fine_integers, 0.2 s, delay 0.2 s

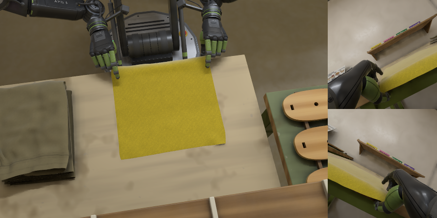R 411 -138 4, 74 21 -63, 65 0 76, 36, tips 15 12 124, 15 81 125, 6 44 74, -10 40 66, -21 39 59. L 411 145 0, 75 -21 -63, -65 0 -76, 35, tips 15 -12 124, 15 -82 125, 6 -43 74, -10 -40 66, -21 -39 59. Base. Camera 923 -66 931, -37 6 -93, 14 99 0
41136,-13788,447,16763,18442,9989,3559,1513,1194,12395,1470,8118,12544,649,4388,7435,-1002,4049,6606,-2120,3897,5948,41052,14498,-19,-16755,18414,-10028,3529,1470,-1212,12447,1502,-8157,12531,646,-4326,7411,-982,-3998,6628,-2083,-3938,5950,0,0,0

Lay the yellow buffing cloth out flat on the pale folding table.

41090,-13739,1893,16643,18475,10098,3595,1522,1161,12396,1472,8139,12546,646,4330,7381,-1002,4053,6588,-2101,3898,5973,40715,14566,1721,-16744,18406,-10026,3567,1479,-1178,12449,1504,-8177,12532,641,-4319,7398,-985,-4036,6600,-2105,-3943,5931,-16,1,0
